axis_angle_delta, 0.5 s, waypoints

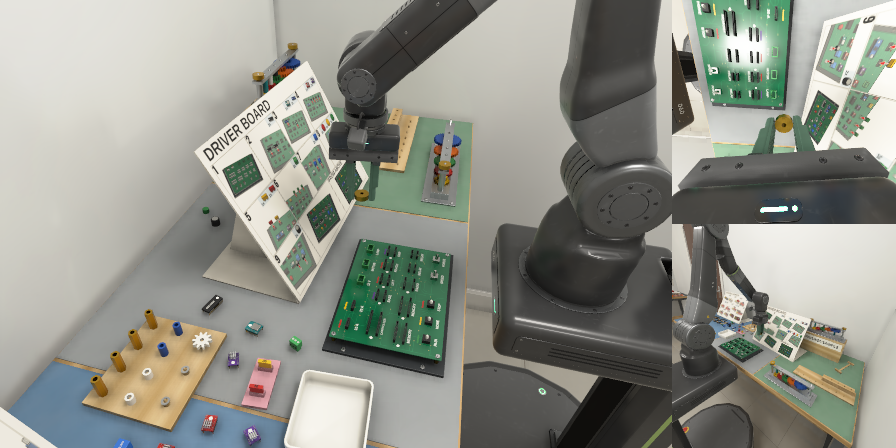R 423 -32 938, 0 1 -100, 99 16 0, 25. Camera 305 602 1372, 20 -76 -62, -97 -26 1

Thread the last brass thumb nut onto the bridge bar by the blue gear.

position: -5.2 -17.4 -0.1; rotation: -0.81 0.00 -0.59 0.9; gripper: 0.0
